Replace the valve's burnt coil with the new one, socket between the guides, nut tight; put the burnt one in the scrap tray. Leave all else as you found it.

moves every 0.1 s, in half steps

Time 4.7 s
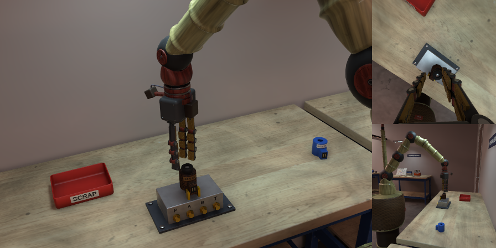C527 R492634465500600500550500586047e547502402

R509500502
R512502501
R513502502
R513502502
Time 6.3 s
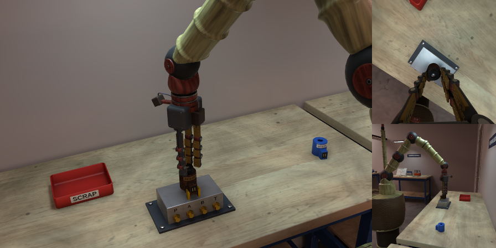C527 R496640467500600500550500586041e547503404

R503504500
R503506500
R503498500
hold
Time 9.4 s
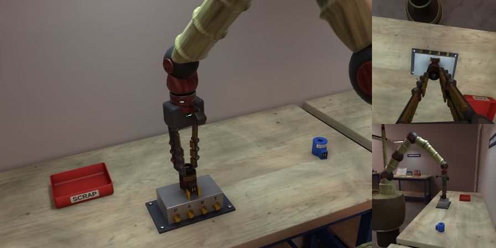C527 R495639467500600501419500441031e547503403

R511496496498390499500
R511496496498390499500
R511496496500390497500
R512496497500390497500
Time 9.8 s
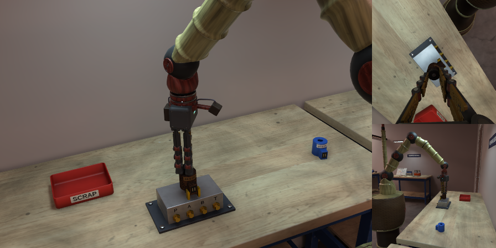C527 R494639467499600500487500401031e548503404

R511496498501390498500
R511496498501390498500
R513496500501392498500
R512496501503392500500
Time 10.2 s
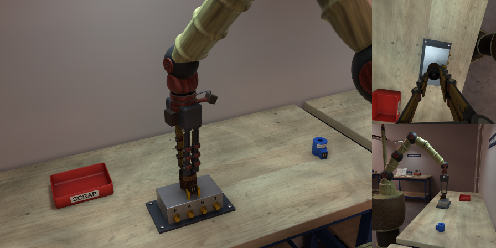C527 R495639466499600499562500421031e548503404

R512496501503390500500
R510496503503390500500
R510496503504390501500
R509496502503390502500
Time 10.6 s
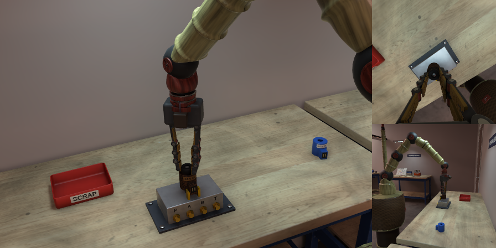C527 R495639466500600499598499480031e547504404

R508496503503396502513
R508496503502428501500
R508496503502466501500
R506496502502490501500
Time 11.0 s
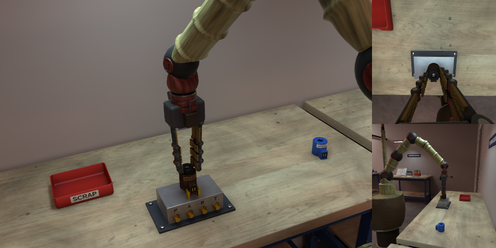C527 R496639467501600499591500542036e547504404

R503496500
hold
R501498498500500500500
hold
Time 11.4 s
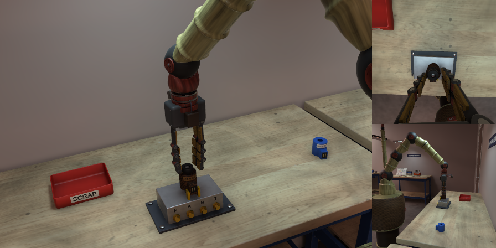C527 R496639467500600500590500543044e547504404

hold
hold
R503496500500546500500
R503496500500592500500
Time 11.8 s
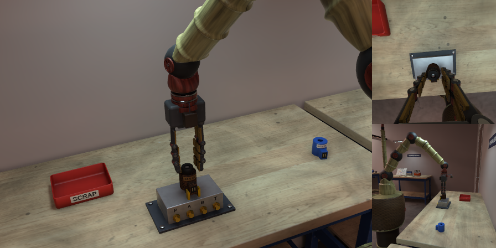C527 R496639467500600500597500522044e547504404

R503496500500612500500
R503496500500612500500
R503496500500612500500
R501496498500614500500
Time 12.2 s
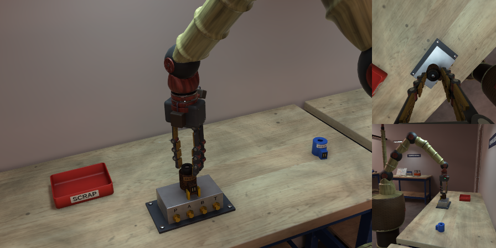C527 R496639467500600500583500444044e548504404

R501496498500614500500
R503496500500612500500
R503498500499612502500
R503498500499612502500
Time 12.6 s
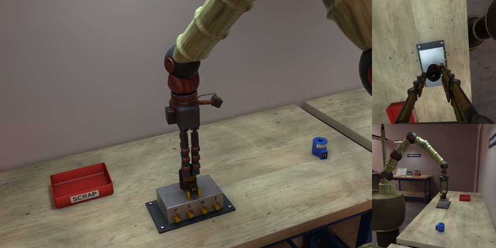C527 R496639466500600500514500401044e548504403

R503496500498614499500
R503496500498614499500
R503496500500612500500
R503498500500612500500
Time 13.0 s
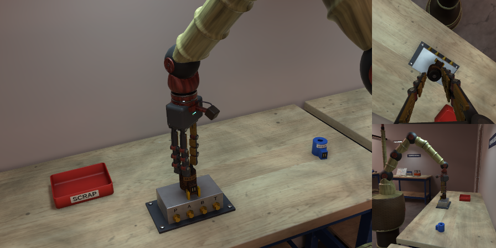C527 R496639467500600500437500422044e548504403

R501496498500612500500
R501498498498612499500
R503498500497614500500
R504498498499614502500
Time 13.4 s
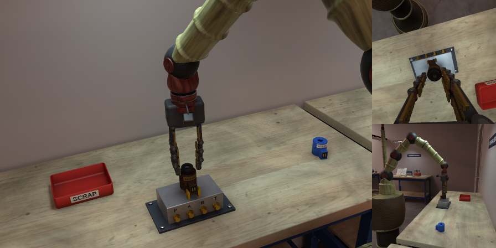C527 R496639467500600499400500494044e548504404

R503496500500612500500
R503494500500612500500
R503496500500612500500
R503496500500614500500
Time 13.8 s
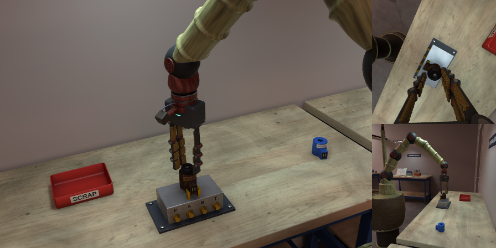C527 R496639466500600500428500569044e548504403

R501496498500614500500
R501496498500612500500
R503498500500612500500
R503498500497612500475
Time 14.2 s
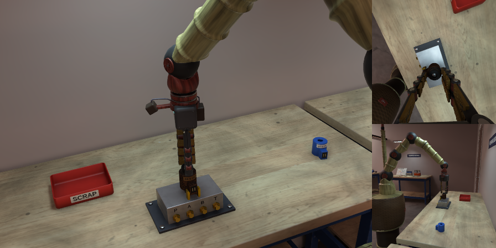C527 R495639466500600500492500600044e548504403

R503496500499612502500
R503496500500606500500
R504496498500568500500
hold
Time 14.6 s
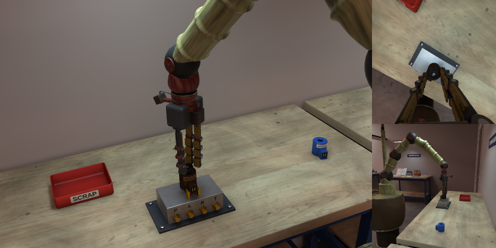C527 R496639466500600500559500581033e548504403

R503498500500504500500
hold
hold
hold
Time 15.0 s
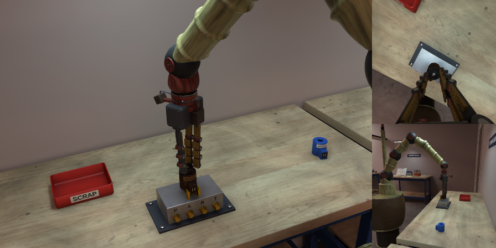C527 R496639466500600500559500580031e548504403

R503498500500454500500
R503498500500408500500
R501498498502388501500
R501498498502388501500
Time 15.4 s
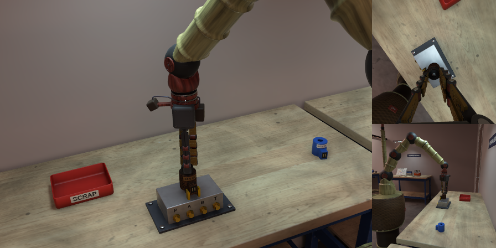C527 R496639467500600500501500600031e548504403

R501498498502388501500
R501498496502388501500
R501498496502388501500
R502498494502388501500
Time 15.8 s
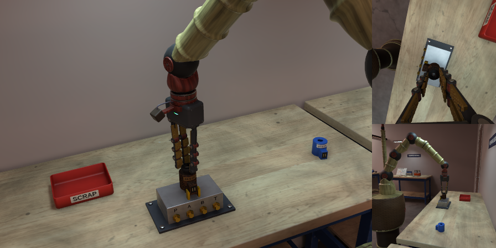C527 R496639467501600500427501569031e548505403

R503498492500388503500
R503498492500388503500
R504498491500388503500
R504498491499388502500
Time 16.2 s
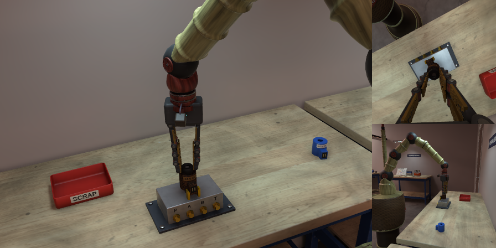C527 R495639467500600501400500494031e548504403

R506498492499388502500
R507498490497388500500
R509498492498388499500
R509496492498388499500
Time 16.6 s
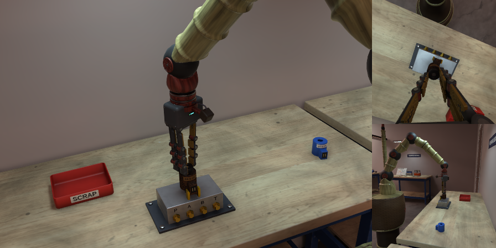C527 R495639467499600501437500423031e548504402

R510496493498388499500
R510496493500388497500
R512496494500388497500
R511496496500388497500
